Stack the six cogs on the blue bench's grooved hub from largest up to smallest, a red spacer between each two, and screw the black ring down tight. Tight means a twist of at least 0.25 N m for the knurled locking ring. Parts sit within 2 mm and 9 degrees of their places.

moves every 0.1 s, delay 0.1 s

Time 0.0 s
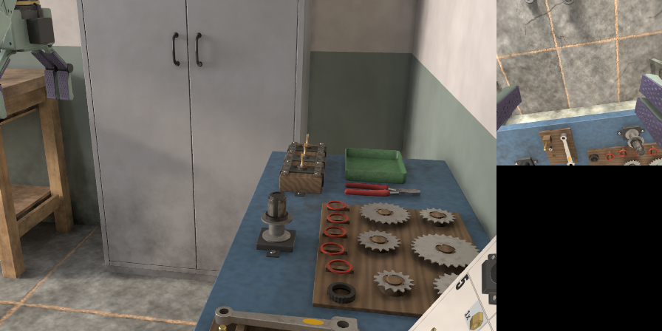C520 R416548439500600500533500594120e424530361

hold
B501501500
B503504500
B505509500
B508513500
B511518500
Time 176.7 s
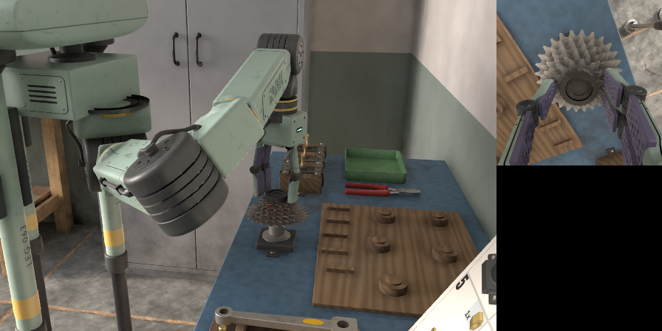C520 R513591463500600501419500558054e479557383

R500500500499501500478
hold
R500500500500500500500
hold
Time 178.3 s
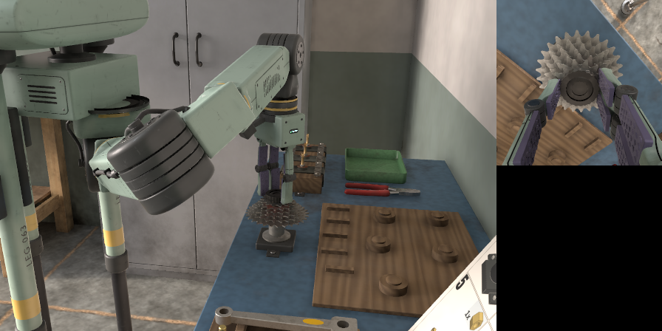C520 R513591463500600500460500592042e472546384

R499500501500551500500e488482503
R500500501500549500500e494490502
R500500501500550500500e497494501
R500500501500550500500e501500500
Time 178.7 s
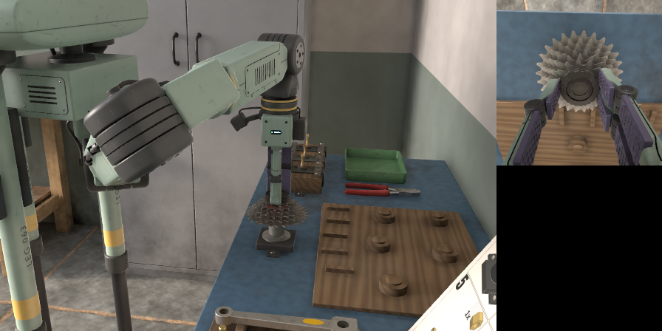C520 R513591463500600500535500594042e469540385

R500500501500549500500e502503499
R500500500500551500500e501502499
R500500500500551500500e500500500
R500500500500549500500e500500500
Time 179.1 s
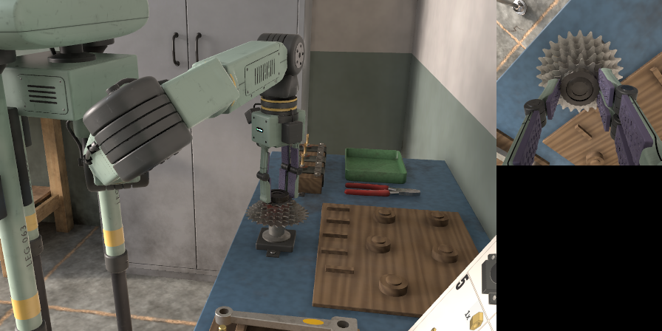C520 R513591463500600500585500552042e469541385

R500500500500549500500e499499500
R500500500500549500500e499499500
R500500501500549500500e503503500
R500500501500550500500e500499501
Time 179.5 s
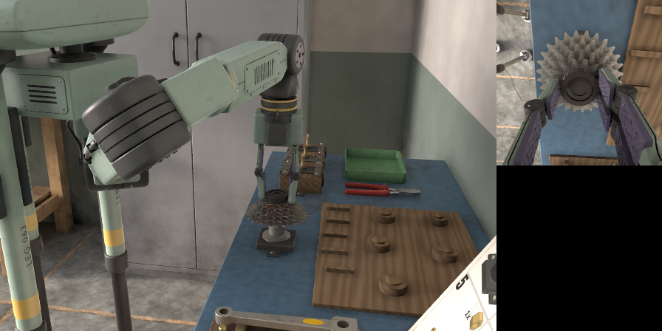C520 R513591463500600500595500470042e469541385

R500500500500549500500e498496501
R500500500500550500500e501501500
R500500500500550500500e502504499
R500499500500550500500e501501500
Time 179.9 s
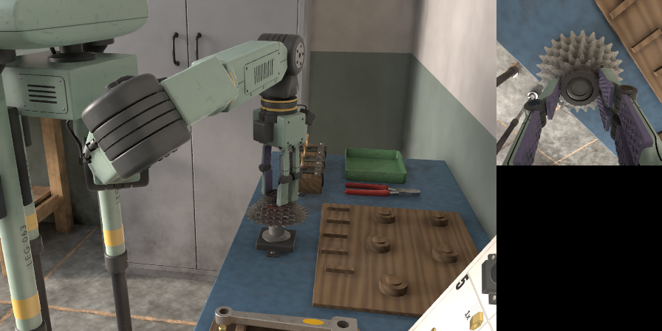C520 R513592463500600500549500413042e469541385

R500499500500550500500e500499500
R500499500500550500500e499499500
R500499500500550500500e499498501
R500499500500549500500e499499500
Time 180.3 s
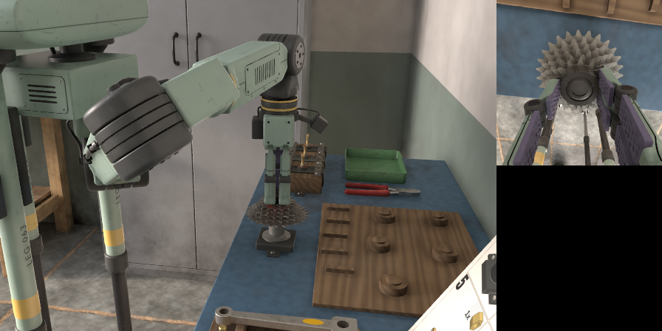C520 R513592463500600500484500401042e469541385

R500499500500550500500e501502499
R500499500500550500500e499498500
R500499500500550500500e498497501
R500499500500549500500e501501500
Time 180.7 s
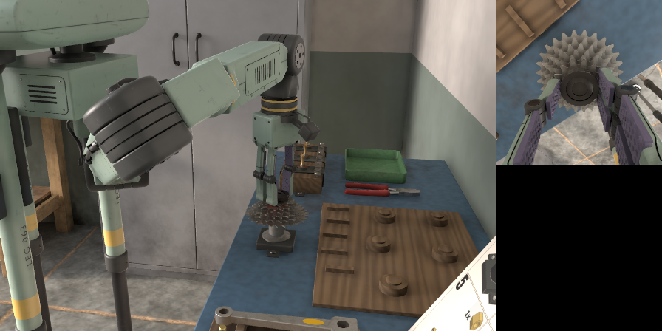C520 R514592463500600500420500439042e469540385

R500499500500549500500e496493502
R500499500500546500500
R500499500500529500500
R500499500500509500500
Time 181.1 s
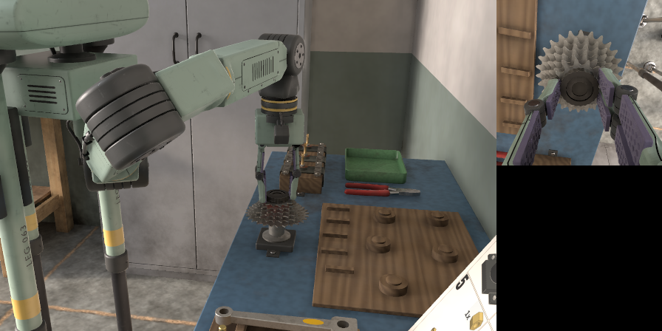C520 R514592463500600500401500514042e465535386

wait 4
R499498500
hold
hold
R499498500500500500514
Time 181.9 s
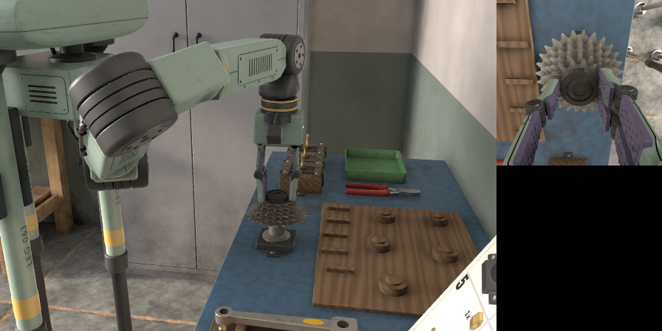C520 R514592463500600500401500517042e465535387

R499498500500500500512
hold
hold
hold
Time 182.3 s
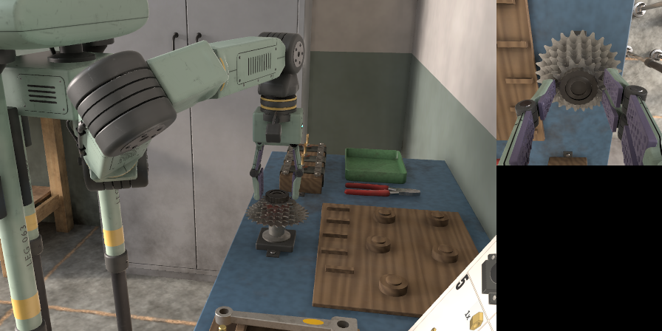C520 R513591463500600500401500517054e465534387

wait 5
R500501500
hold
hold
hold
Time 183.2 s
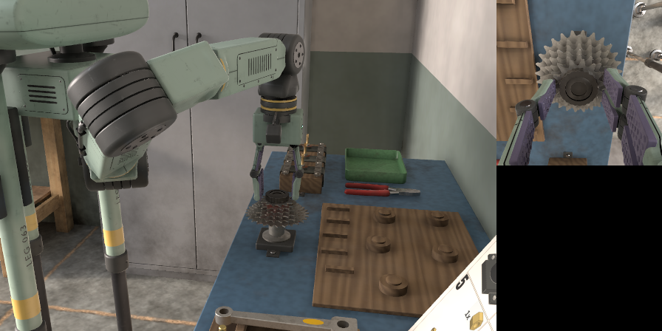C520 R513591463500600500401500517054e465535387

R500500500500478500500e510516495
R500500500500455500500
R501501500500447500500
R500500500500447500500e522534495
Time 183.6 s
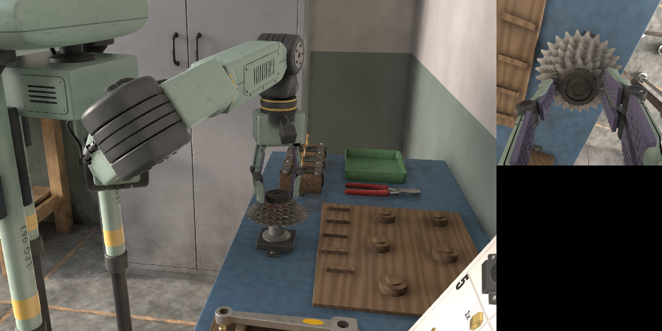C520 R513591463500600500407500464054e471544384

R500500500500447500500e513520498
R500500500500447500500e502502500
R499500500499446500500e503502500
R500500500499447500500e503502500
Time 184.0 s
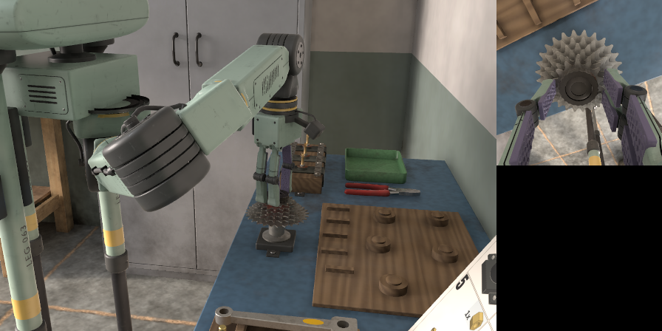C520 R513591463500600500462500407054e474550383

R501500500500447500500e500500500
R500500500500447500500e499499500
R500500500500446500500e500500500
R500500500500446500500e499499500
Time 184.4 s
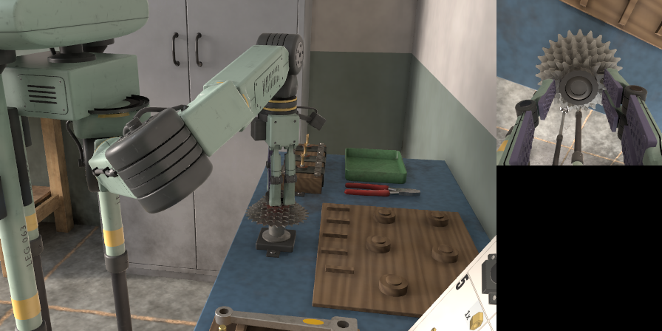C520 R513591463500600500541500409054e475550383

R500500500500446500500e498498500
R500500500500446500500e499499500
R500500500500447500500e501501500
R500500501500447500500e502502500
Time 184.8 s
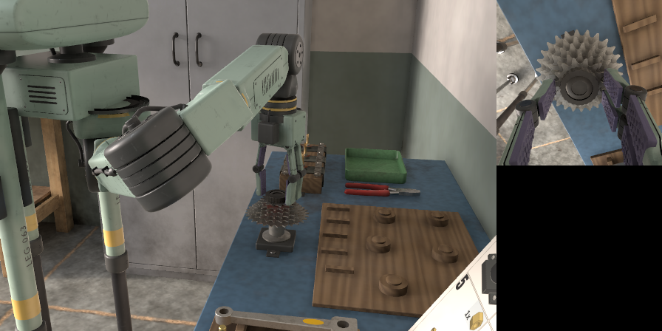C520 R513591463500600500595500468054e474550383

R500500501500447500500e502503500
R500500500500447500500e501502500
R500500499500448500500e498498500
R500500500500448501500e498496500
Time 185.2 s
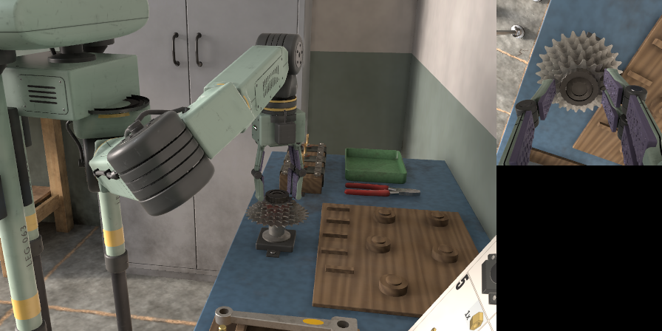C520 R513591463501600500593499537054e475551383

R500500500500446501500e499499499
R500500500500446500500e500500500
R500500500500446499500e498498500
R500500500500447500500e498497500
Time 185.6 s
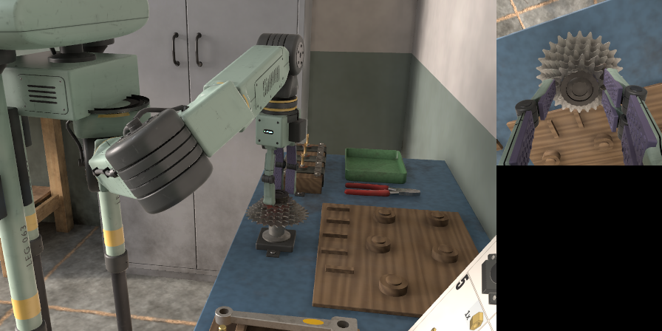C520 R513591463500600500527500596054e474550383

R500500500500447500500e502503500
R500500500500446500500e502503500
R500500500500446500500e507510500
R500500500500450500500
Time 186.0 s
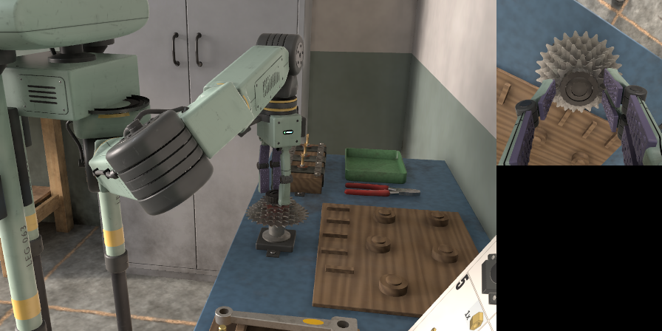C520 R513591463500600500449500586054e476552383

R500500500500462500500
R500500500500477500500
R500499500499489500500
hold
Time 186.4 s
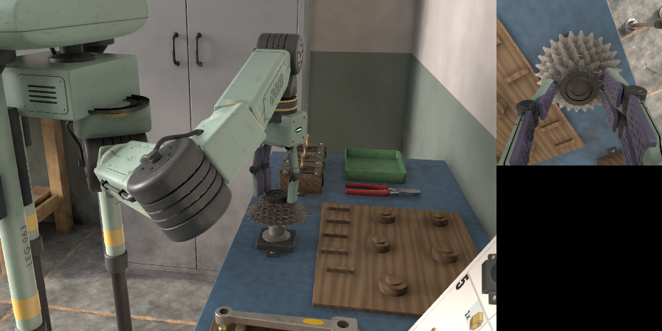C520 R513591463500600500419500558054e480559384

R500500500500500500500
hold
R500500500500500500478
hold
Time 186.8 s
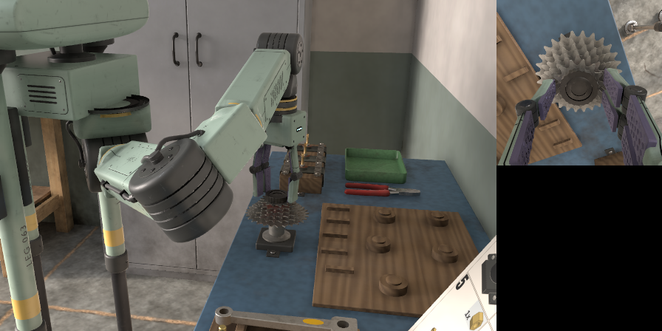C520 R513591463500600500419500558054e480559384

hold
hold
hold
hold
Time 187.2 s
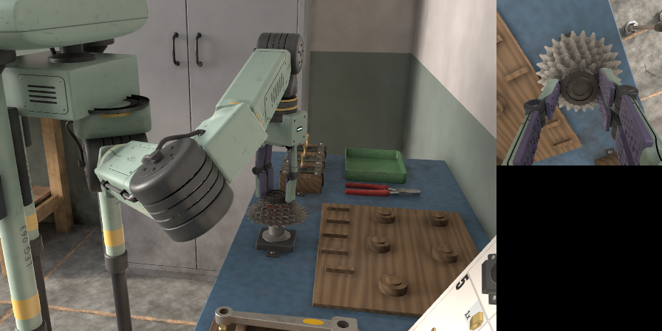C520 R513591463500600500419500558043e481559384

hold
hold
hold
hold
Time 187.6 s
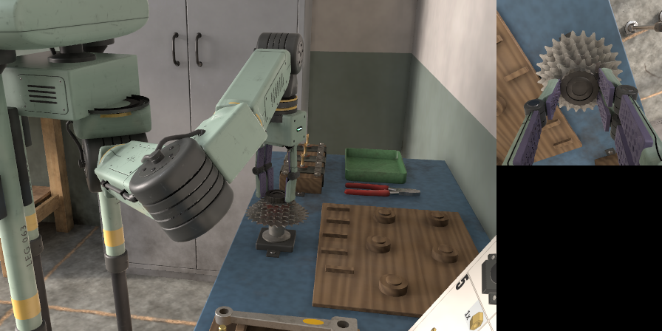C520 R513591463500600500419500558042e481559384

R499500500500508500500
R499501500500517500500e491487499
R500501500500529500500
R500501500500538500500
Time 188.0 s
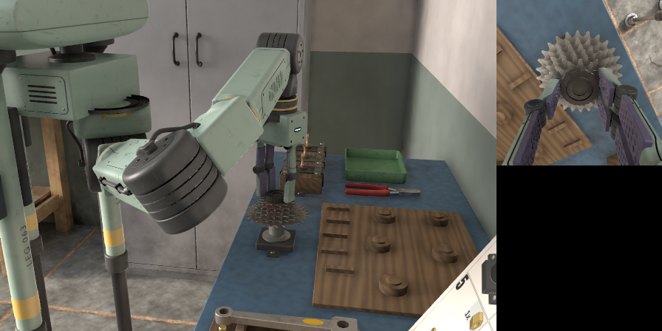C520 R513591463500600500431500572042e479556383

R500501500500541500500
R500500500500541500500e483474502
R500500500500542500500
R500500500500542500500
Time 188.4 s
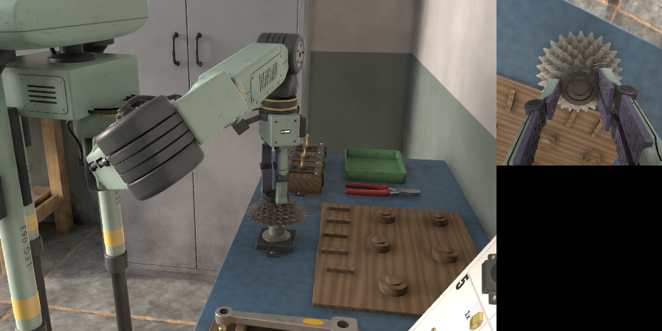C520 R513591463500600500494500600042e470543384

R500500500500542500500e493490502
R500500500500542500500e501501500
R500500500500541500500e501500500
R500500501500538500500e503503499
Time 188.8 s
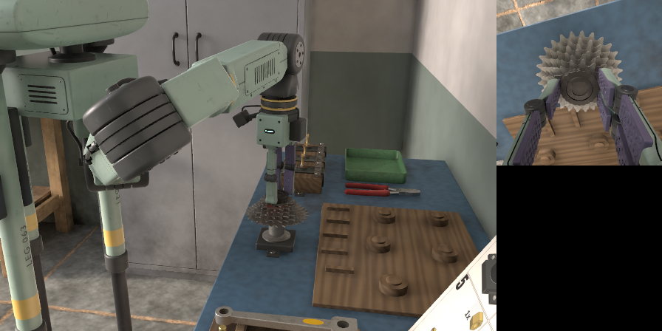C520 R513591463500600500555500583042e469541385

R500500500500524500500e504506499
hold
hold
hold
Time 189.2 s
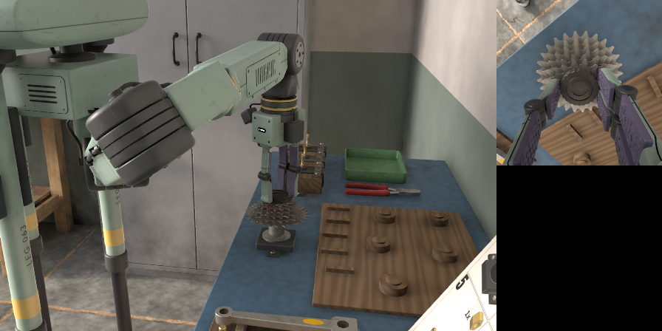C520 R513591463500600500572500570042e470542384

R500500500500515500500
R500500500500528500500e499498501
R500500500500520500500e504506499
R500500500500507500500
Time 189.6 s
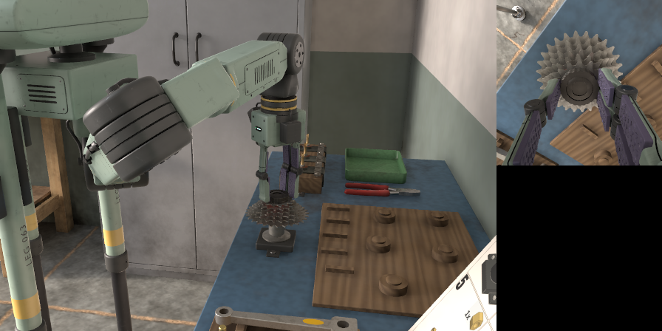C520 R513591463500600500587500549042e469542385

hold
hold
R500500500500516500500e496494502
R500500500500529500500e499498501
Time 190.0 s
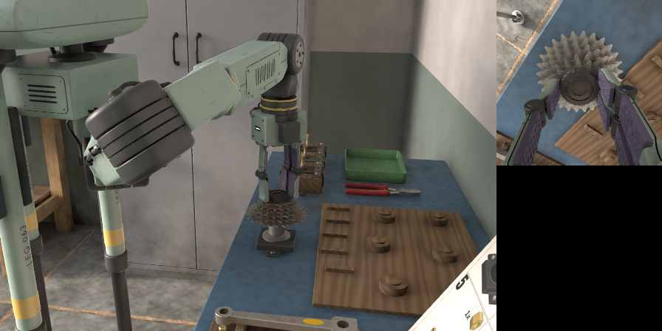C520 R513591463500600500590500544042e470542384

R500500500500520500500
Re503503500
hold
hold
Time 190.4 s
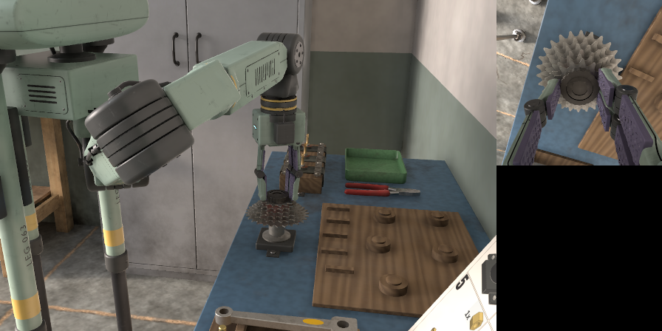C520 R513591463500600500598500522042e470542384

R500500500500505500500
R500500500500508500500
R500500500500506500500
hold
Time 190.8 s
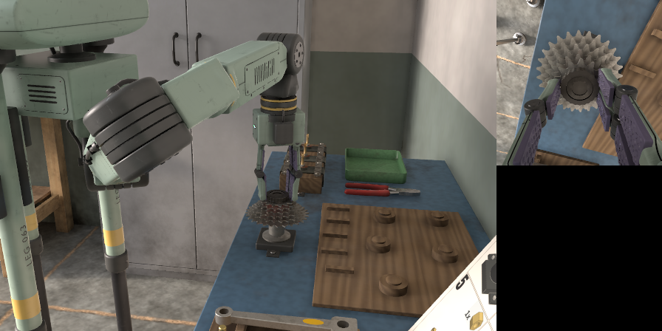C520 R513591463500600500599500515042e469541385

hold
R500500500500505500500
R500500500500508500500
R500500500500506500500
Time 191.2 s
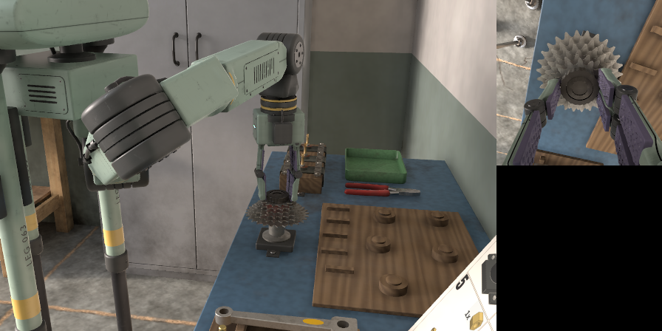C520 R513591463500600500599500510042e468540385

hold
hold
R500500501500505500500e501501500
R500500501500508500500e502503499
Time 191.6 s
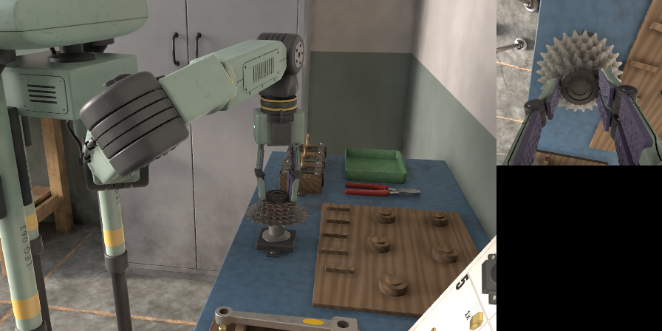C520 R513591463500600500600500506042e468540385

R500501500500506500500
hold
hold
R500501501500506500500
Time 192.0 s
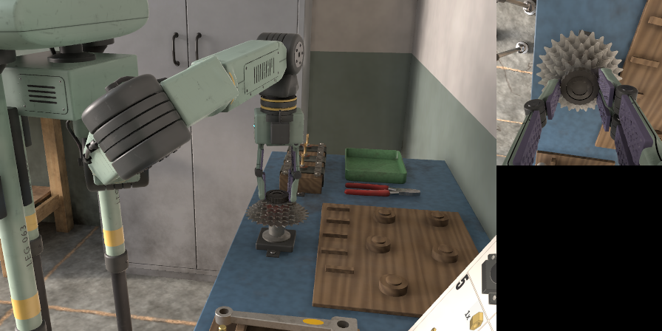C520 R513591463500600500600500502042e469541385

R500501501500509500500
hold
hold
R500501500501502500516
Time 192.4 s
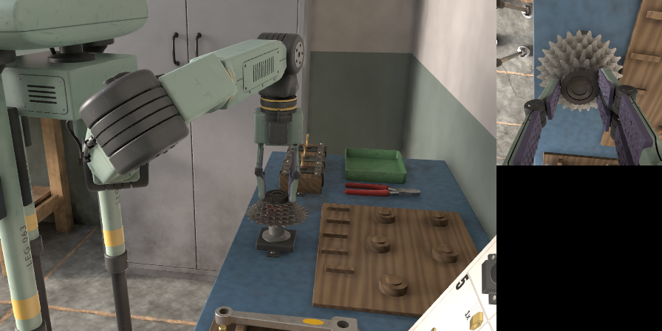C520 R513591463500600499600500495042e468539385

hold
hold
hold
hold
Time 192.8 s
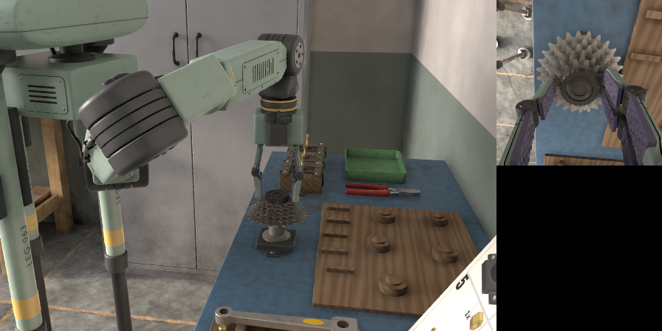C520 R513591463500600500600500494058e468540385

hold
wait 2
R500493501
R500485501500500500532
R500478500
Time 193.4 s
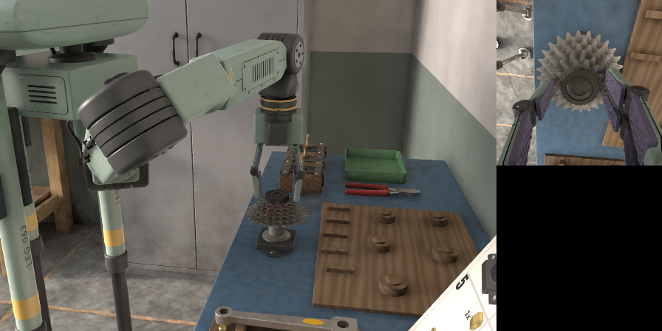C520 R513589463500600500600500493058e467538386

R500473500
R500470500
R500468500
R500469499
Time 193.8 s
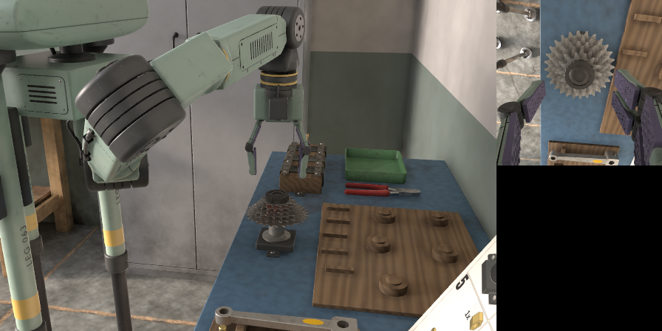C520 R513577463500600500600500493085e467534388

R500472499
R500477500
R500484501
R500491501
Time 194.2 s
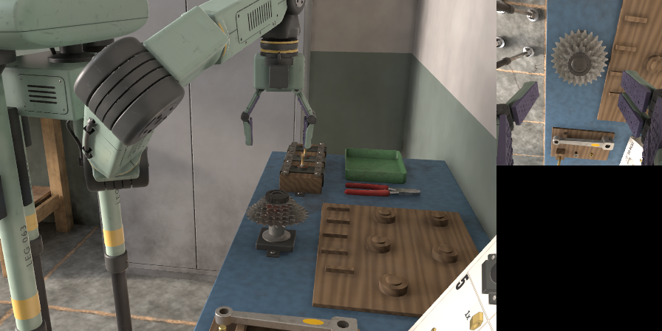C520 R513565463500600500600500493090e467530390

hold
hold
hold
hold
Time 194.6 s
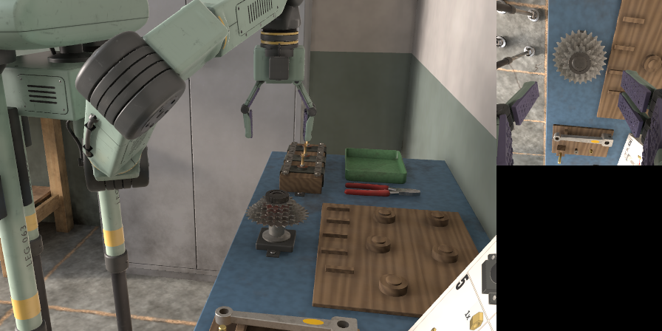C520 R513564463500600500600500493090e467530390

hold
hold
hold
hold
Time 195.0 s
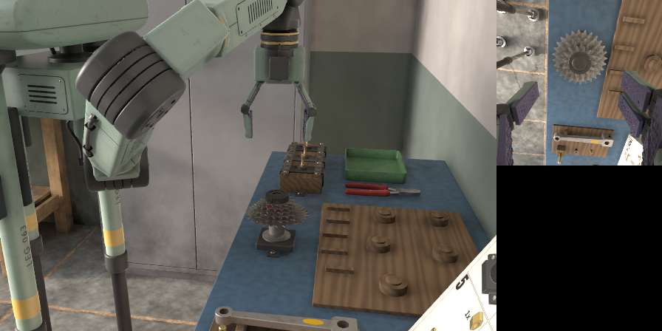C520 R513564463500600500600500493090e467530390

hold
hold
hold
hold
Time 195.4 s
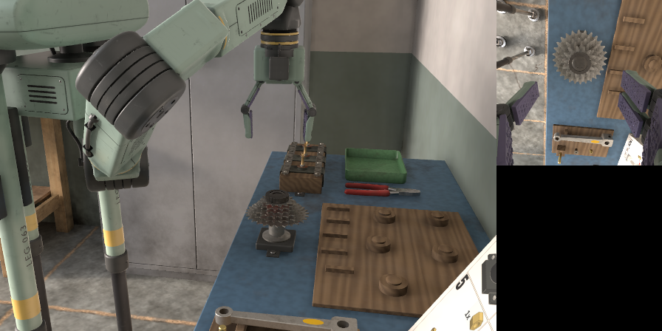C520 R513564463500600500600500493090e467530390

done
